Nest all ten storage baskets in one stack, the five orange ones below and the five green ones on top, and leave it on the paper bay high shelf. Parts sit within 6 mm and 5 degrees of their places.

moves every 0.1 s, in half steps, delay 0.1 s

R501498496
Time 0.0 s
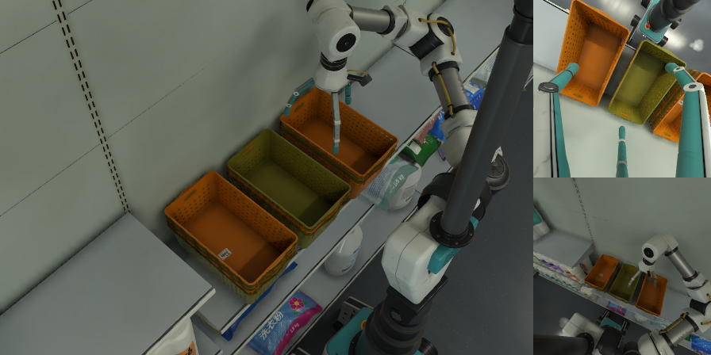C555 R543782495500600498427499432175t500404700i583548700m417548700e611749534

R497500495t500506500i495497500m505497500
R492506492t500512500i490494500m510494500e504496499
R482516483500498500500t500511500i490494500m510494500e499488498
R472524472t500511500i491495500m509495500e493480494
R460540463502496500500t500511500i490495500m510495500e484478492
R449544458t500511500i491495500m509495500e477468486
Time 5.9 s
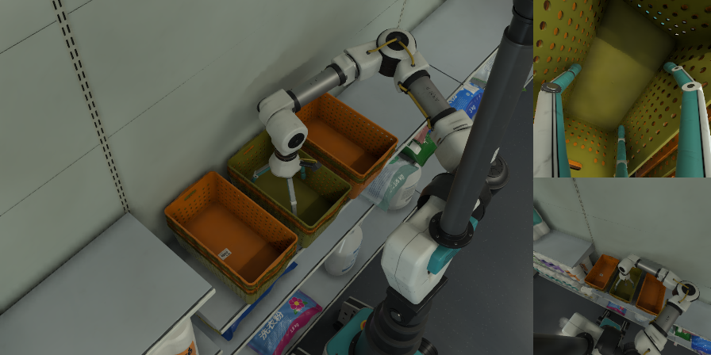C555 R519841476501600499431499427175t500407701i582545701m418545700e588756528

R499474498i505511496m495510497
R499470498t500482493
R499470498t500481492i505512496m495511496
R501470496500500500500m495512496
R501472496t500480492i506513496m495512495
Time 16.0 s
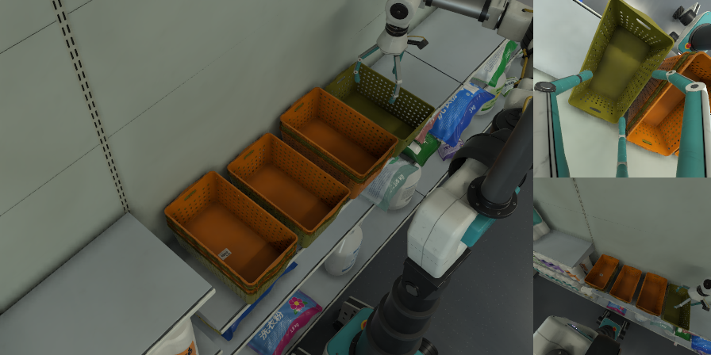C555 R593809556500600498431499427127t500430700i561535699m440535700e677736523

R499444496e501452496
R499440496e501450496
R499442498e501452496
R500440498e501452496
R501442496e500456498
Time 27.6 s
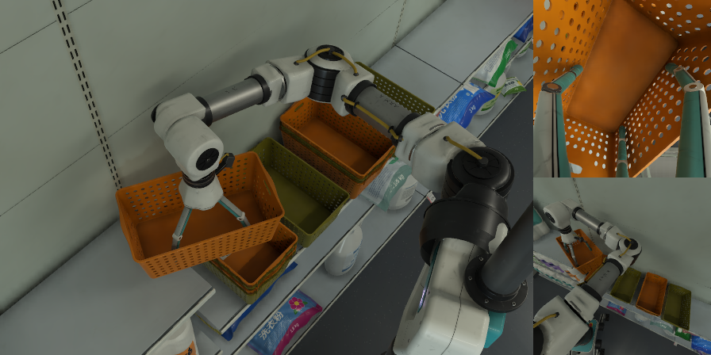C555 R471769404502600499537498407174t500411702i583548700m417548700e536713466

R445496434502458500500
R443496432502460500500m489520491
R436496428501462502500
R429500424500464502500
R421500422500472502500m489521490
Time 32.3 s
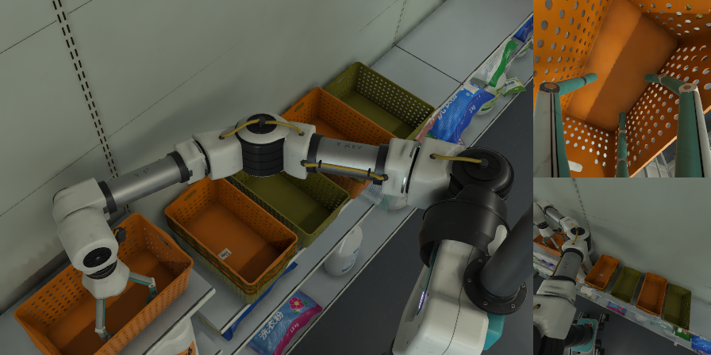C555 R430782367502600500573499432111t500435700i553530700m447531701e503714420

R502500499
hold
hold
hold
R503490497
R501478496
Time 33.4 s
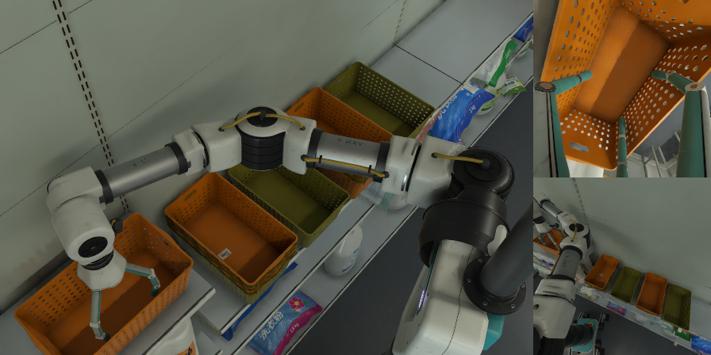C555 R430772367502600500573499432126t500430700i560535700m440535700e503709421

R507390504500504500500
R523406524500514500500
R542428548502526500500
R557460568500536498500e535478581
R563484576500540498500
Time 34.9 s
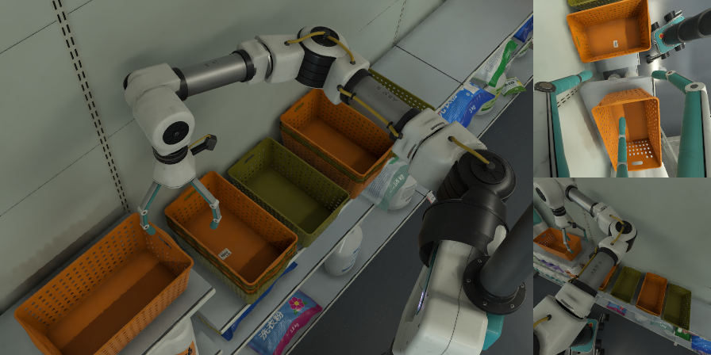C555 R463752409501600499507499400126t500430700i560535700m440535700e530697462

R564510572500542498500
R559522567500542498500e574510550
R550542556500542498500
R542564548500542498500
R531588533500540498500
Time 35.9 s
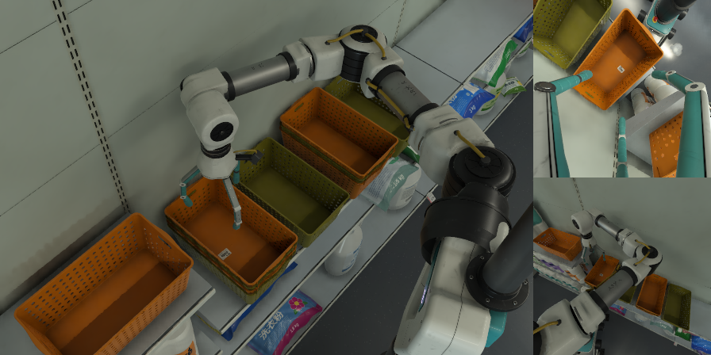C555 R479781431501600498449499414126t500430700i560535700m440535700e554710477

R506614510502530500500
R503614511502526500500
R502610507501518502500
R503606503500512502500
R502598499500506502500
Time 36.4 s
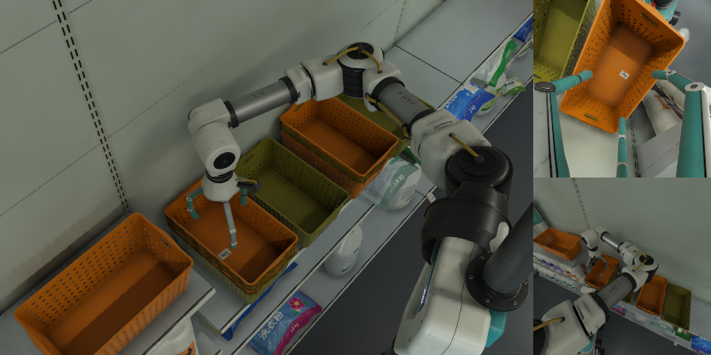C555 R480806434501600498433499426126t500430700i560535700m440535700e556721477

R500594498
R500590498
R502588499
R500580498
R499568498
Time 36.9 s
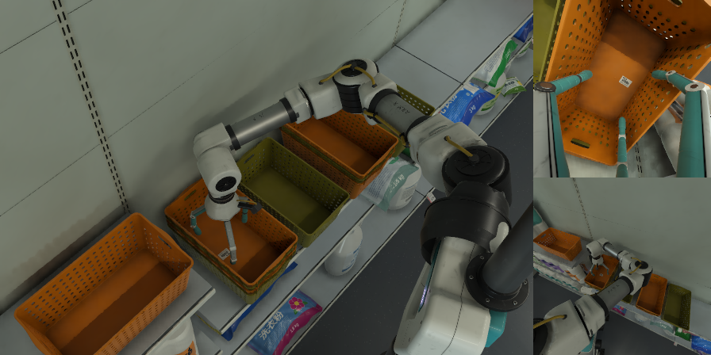C555 R481827434501600498431499427126t500430700i560535700m440535700e556730474

R499552498
R500534498
R503518497
hold
hold
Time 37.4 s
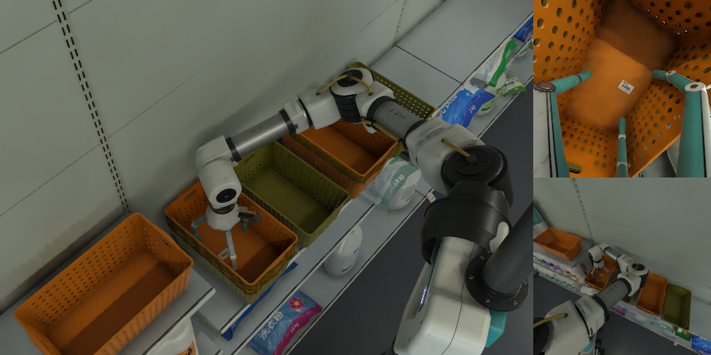C555 R480837434501600498431499427126t500430700i560535700m440535700e555736472

hold
Rt500497500i503501500m497502500
Rt500492500i508504500m492504500
Rt500487500i512507500m488507500
Rt500484500i514508500m486508500
Rt500484500i514508500m486508500
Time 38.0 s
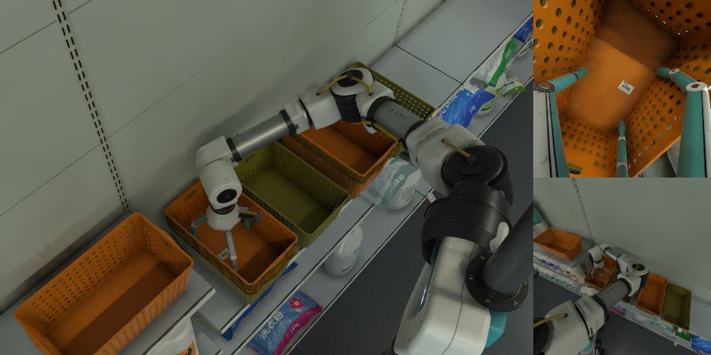C555 R480837434500600498431499427151t500418700i571541700m429541700e555736472

Rt500489500i510506500m490506500
hold
R500498498t500494498m497503499
Rt500493498i503504499m497504499
Rt500492497i503505498m497504498
Rt500491497m497505498
Rt500490496i503506497
Rt500489496i504507497m496506498
Rt500488496m496507498
Rt500487495i504508497m496507497
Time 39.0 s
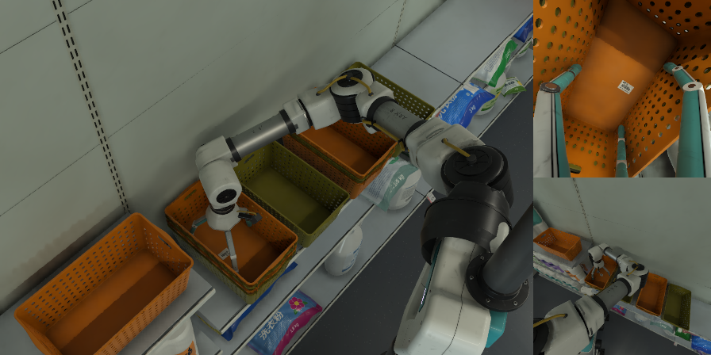C555 R480837434500600498431499427173t500408701i582545700m418545701e555736472

R503490497t500486495i505508497m496508497
R503478497t500485495i505509497m495509497
R503460495t500484494i505510497m495509497
R504444493t500483494m495510497
R504424493t500482493i506511496m495511496
R504410493i506512496
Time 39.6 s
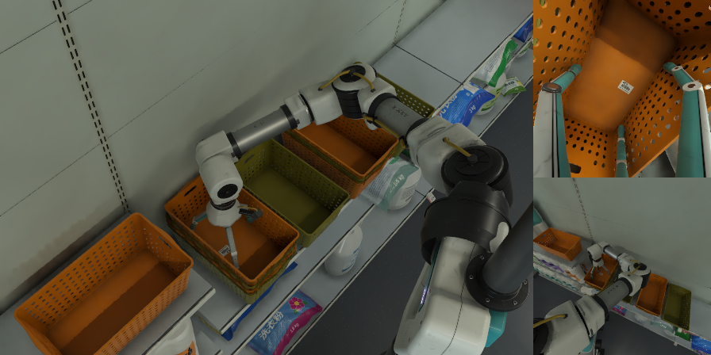C555 R481830434500600498432499427173t500408701i582545700m418545701e556734473

R506396493t500481492m494512496e507452520
R506388491t500480492i506513496m494512496
R506382491500498500500t500479491i507513495m494513495
R508380492500496498500t500478491i507514495
R513380491500490498500t500477490m493514495
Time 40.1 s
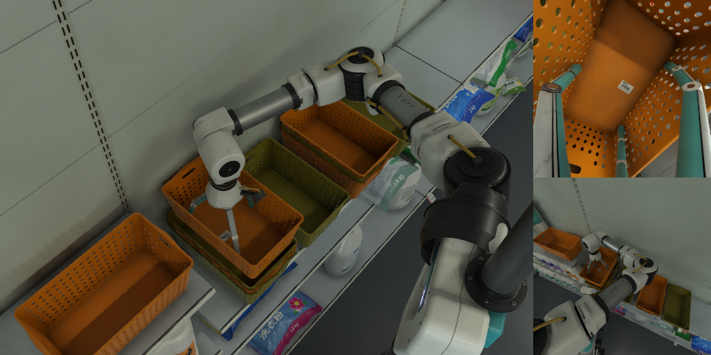C555 R482808432500600498432498427174t500408701i583545700m418545700e558724477

R516380487500482498500t500476490i507515495
R519384484500472500500m493515495
R520388485500464500500i507516494m493516494
R522394485500460498500
R522398485500460498500t500475489i507517493e507454506
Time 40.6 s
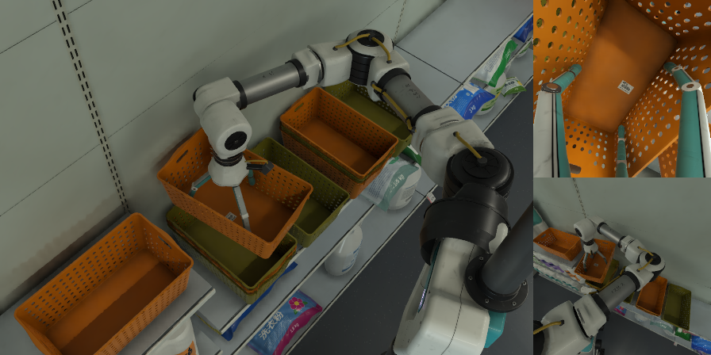C555 R485783430500600498446498416174t500409701i583546700m417545700e559714479

R520400487500460498500m492517493
R518402486500458500500i507518493
R519404484500458500500t500474489m492518493
R517408482500458498500
R510414476500458498500i508518494m492518494
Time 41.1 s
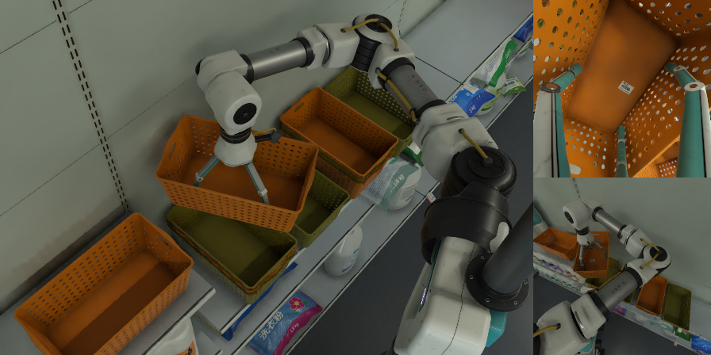C555 R489761428501600498475498403175t500409701i583547699m417546699e559705480

R502428469500458498500m492519494
R487442462500458500500
R476456455500460500500i508518493m492519493e461466482
R464472447502460500500m492520493e455460476
R453482441502460500500i508519493m492520492
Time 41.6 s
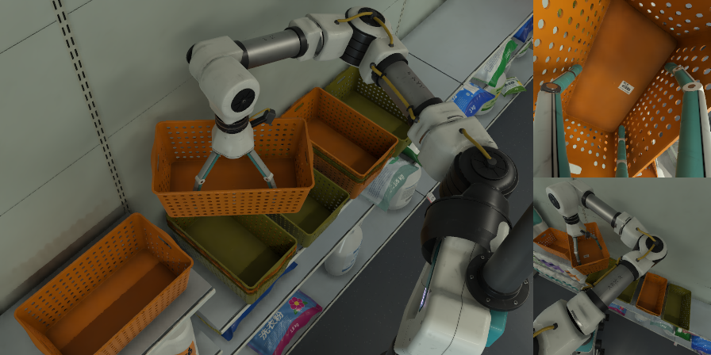C555 R487748421502600498507498400175t500410701i583547700m417546700e553698477

R446492435500458500500
R441498433500458500500m491520492
R440500435500458500500i508519492m491520492
R438500435500458502500
R439498433500460502500i508520492m491521492
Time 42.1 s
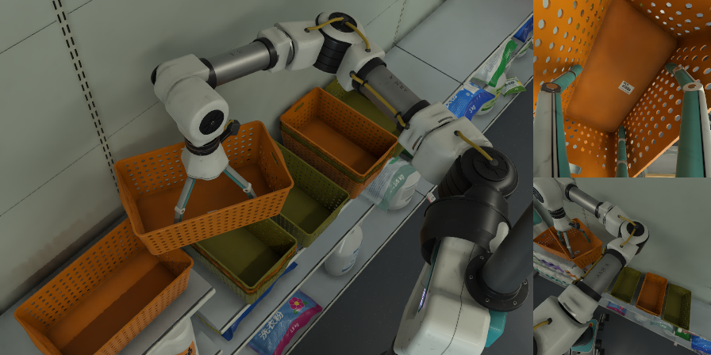C555 R474747407503600499538498408175t500410701i583547700m417547700e538694468

R439498431500460502500
R437498430501460502500
R434496427501460502500
R427496424501464502500
R421496422500472502500m491521491
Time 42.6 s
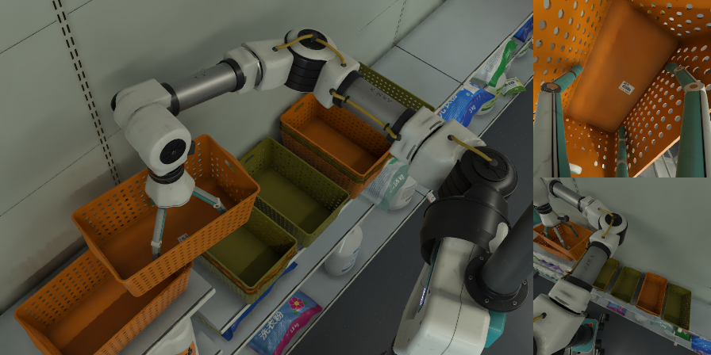C555 R460747392503600500565498424175t500411702i583548699m417547700e523693455

R415496421500482502500
R412498424500490502500
R417498427
R424502435m490521492
R436506444
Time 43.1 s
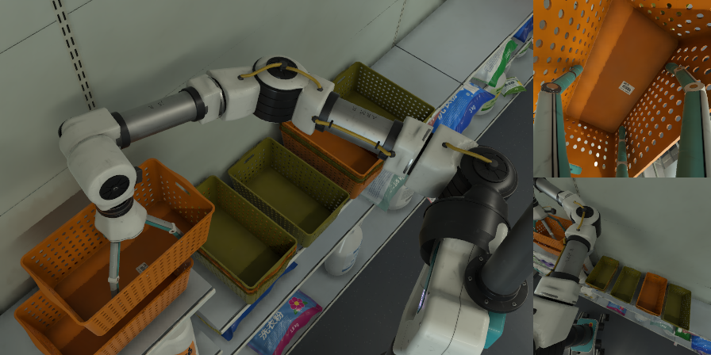C555 R441747375503600500573498432175t500411702i583548699m417548699e509691434

R448514454i508519493
R465530468
R478548480m490522491
R490564491
R497572497
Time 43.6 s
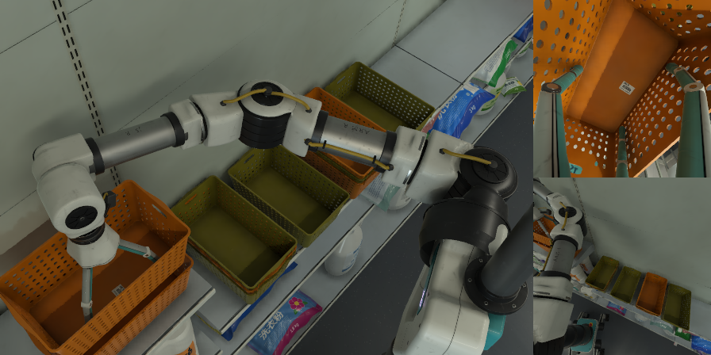C555 R431754368503600500573498432175t500411702i583549699m417548700e503693421

R500574498m490521491
R502574499
R503564497
R501554496
R499542496
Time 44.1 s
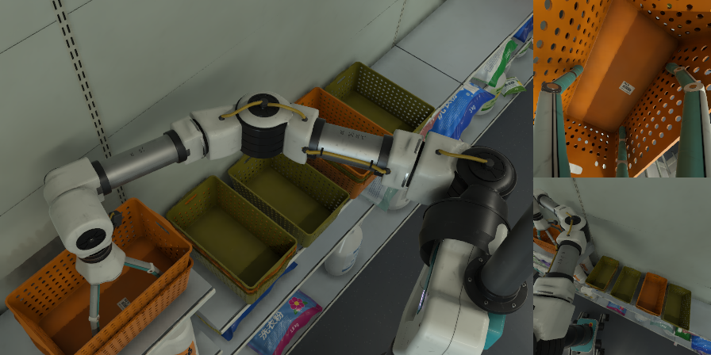C555 R431770368502600500573498432175t500411702i584549699m417548700e503701422

R499534496
R501528496
R501524496
Ri508518494
R501506496
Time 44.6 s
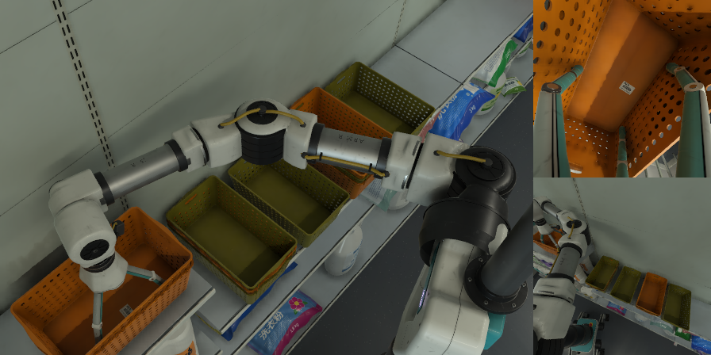C555 R430777368502600500573499432175t500411702i584549699m416548700e503706421

hold
Ri507518493
Rm490520491
Rt500485494i501508496m498509496
Rt500499497i493498499m506499499
Rt500505498i489495500m511494501
Rt500509499i488493501m513492501
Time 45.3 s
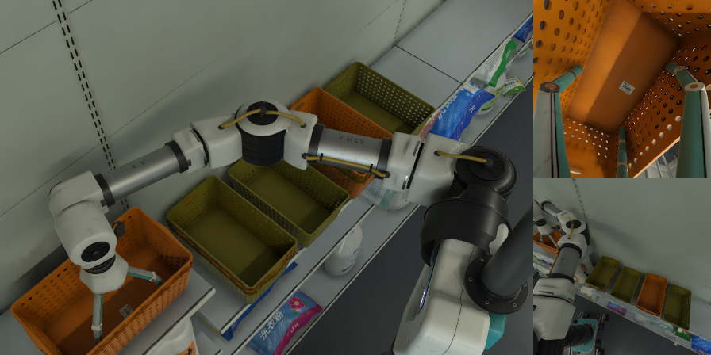C555 R430778368502600501573499432175t500411701i583548699m417548698e503706421

Rt500512500i490493500m511492501
R503496497t500512500i490493500m510494500
Rt500505500i491494500m509495500
Rt500505500i496497500m504497500
Rt500502500i498499500m502499500
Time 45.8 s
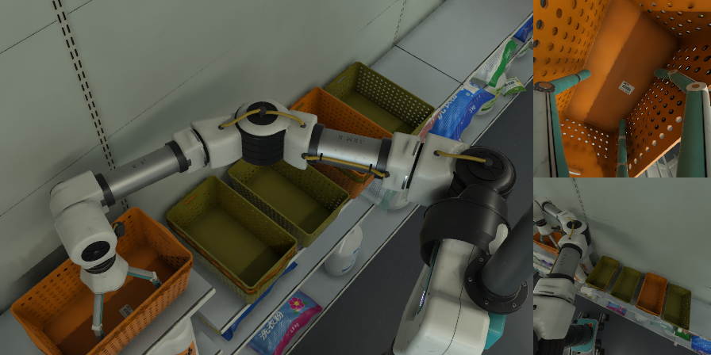C555 R430778368502600500573499432133t500427700i563537700m437537699e503706421

Rt500517501i481489501m519489501
R503490497t500504501i494497501m506497501
R503478497t500496500i504502500m496502500
R503460497i510506499m490506499
R505444497
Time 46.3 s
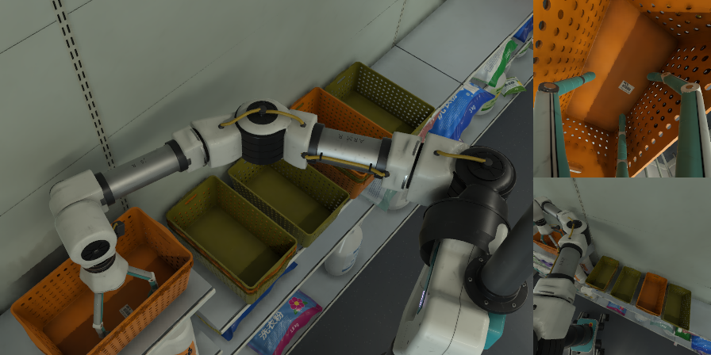C555 R430777367502600500573499432117t500433700i555532701m445532701e503706422

R505424497
R503408497
R500400498
R502402499502502499500
R509412506502506499500
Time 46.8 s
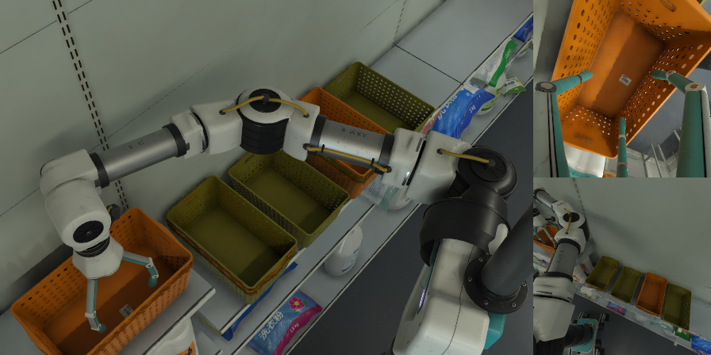C555 R431761368502600500573499432127t500430700i560535700m440535700e503697421

R517422515500510500500
R529444530500518500500
R540466545500524500500
R549486558500530500500
R554496565500536498500
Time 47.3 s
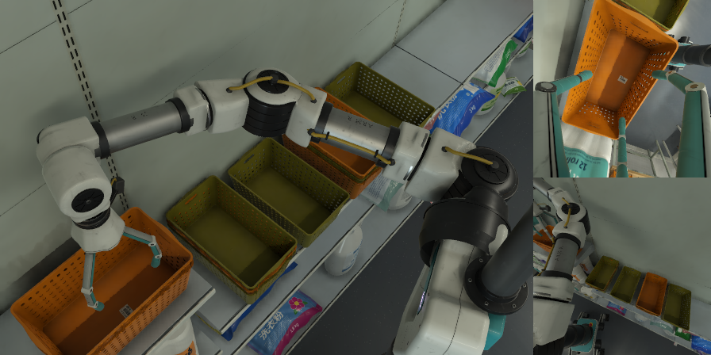C555 R435746373502600500566499425127t500430700i560535700m440535700e506689426

R558500571500540498500
R562500572500542498500
R566500575500542498500
R567500577500542498500
R565500576500542498500
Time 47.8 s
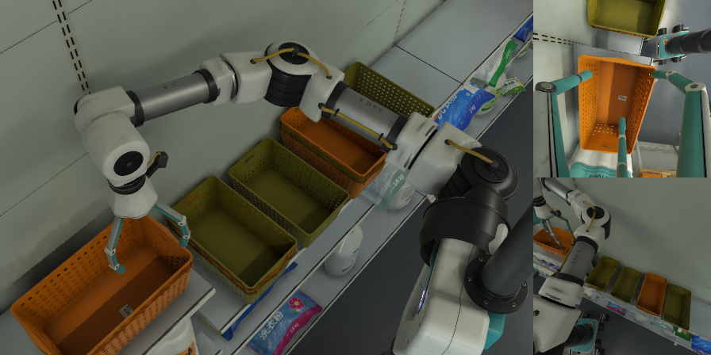C555 R447746389502600500541499409127t500430700i560535700m440535700e516691445

R566502575500542500500
R566500573500542498500
R568500573500542498500
R568500575500542498500
R566506575500542498500
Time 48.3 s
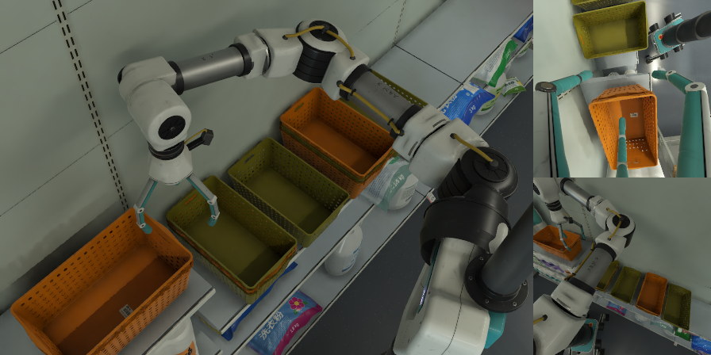C555 R462746407502600499510499400127t500430700i560535700m440535700e530692461

R560516573500542498500
R555528570500542498500
R546548561500540500500
R538568553500540500500
R526590537500536500500
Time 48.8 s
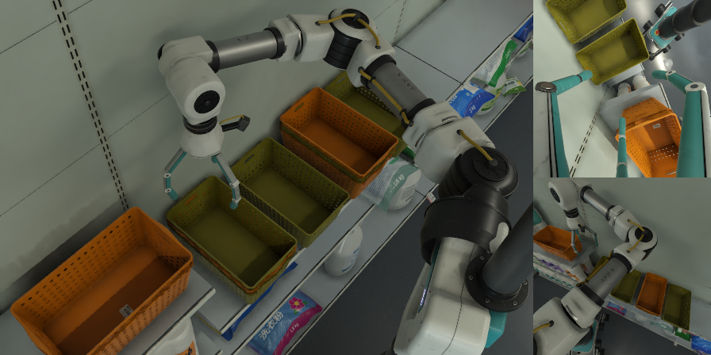C555 R475751424501600498478499402127t500430700i560535700m440535700e546696473

R516604525500534498500
R509614515500530498500
R505614512500528500500e520544509
R506614508500526500500
R507612506500526500500
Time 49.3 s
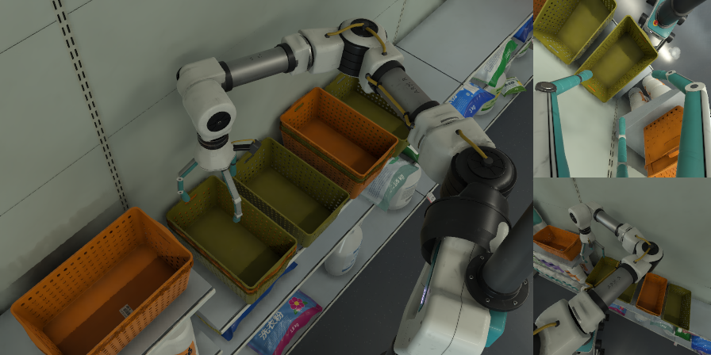C555 R479774431502600498454499411127t500430700i560535700m440535700e553706477

R507610506500526500500
R506612508501526502500
R508614508501524502500
R508614508500522502500
R505610505500516500500
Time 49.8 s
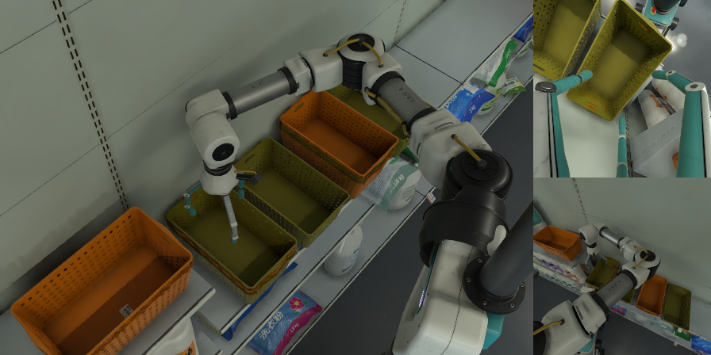C555 R480799433501600498437499422127t500430700i560535700m440535700e555716477

R504604501500510500500
R503598497e497538487
R503594497
R500590500
R500590498
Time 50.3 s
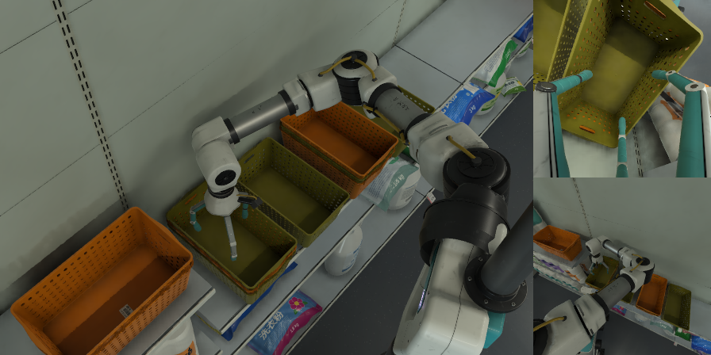C555 R481822434501600498431499427127t500430700i560535700m440535700e555726475

R499580498
R499568496
R501548496
R501532494
hold
